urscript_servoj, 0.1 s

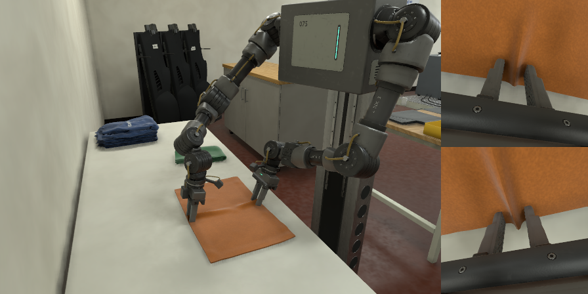R joints 44 11 -65 53 -55 -47 -62, 558 -144 817, 17 -4 -98, 23 97 0, 29. L joints 21 1 -92 85 5 -79 75, 302 -86 818, 37 -9 -92, -22 -97 0, 29. Torso joints 941. Base. Camera 986 700 1446, -52 -78 -36, -83 56 -2
servoj([0.7760, 0.1921, -1.1408, 0.9191, -0.9611, -0.8137, -1.0882]) # right
rq_move(188) # right
servoj([0.3672, 0.0178, -1.6019, 1.4771, 0.0824, -1.3723, 1.3111]) # left
rq_move(187) # left
set_torso([0.941])
set_base([0.000, 0.000, 0.0000])

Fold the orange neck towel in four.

servoj([0.7767, 0.1907, -1.1467, 0.9123, -0.9533, -0.8060, -1.0997]) # right
rq_move(191) # right
servoj([0.3645, 0.0174, -1.5975, 1.4680, 0.0786, -1.3667, 1.3088]) # left
rq_move(188) # left
set_base([0.000, 0.000, 0.0003])
